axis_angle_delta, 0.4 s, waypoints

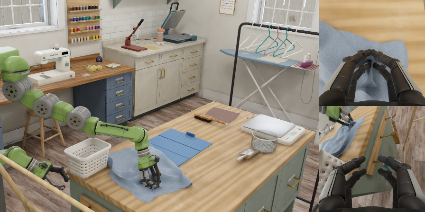R 445 180 936, 66 53 -53, 28 -83 -48, 28, tips 19 -22 146, 18 22 147, -18 22 147, -18 -22 147. L 753 470 928, 47 -4 -88, -9 -100 0, 0, tips 19 2 147, 18 -7 148, -18 -7 147, -18 9 147. Camera 1706 -711 1924, -58 73 -36, 77 64 5

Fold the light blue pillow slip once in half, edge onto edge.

right position: 0.0 0.0 0.0; gripper: 2.8; thumb: 0.0 0.0 0.0; index: 0.0 0.0 0.0; middle: 0.0 0.0 0.0; ring: 0.0 0.0 0.0
left position: -0.1 -0.3 0.0; gripper: 0.0; thumb: 0.0 -3.4 -2.5; index: 0.0 4.9 -4.1; middle: 0.0 4.5 -3.7; ring: 0.0 -4.7 -3.8
